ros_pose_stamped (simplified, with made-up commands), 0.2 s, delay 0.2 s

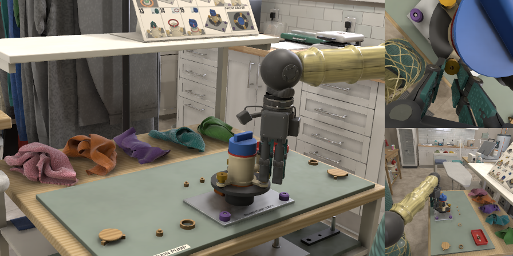R 538 -245 107, 0 0 -100, 42 -91 0, 22. Camera -42 660 533, 64 -71 -30, -73 -68 3
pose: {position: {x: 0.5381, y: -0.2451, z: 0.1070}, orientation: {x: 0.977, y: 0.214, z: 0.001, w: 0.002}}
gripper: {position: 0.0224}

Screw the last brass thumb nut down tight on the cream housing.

pose: {position: {x: 0.5376, y: -0.2299, z: 0.1076}, orientation: {x: 0.979, y: -0.202, z: 0.000, w: 0.000}}
gripper: {position: 0.0165}
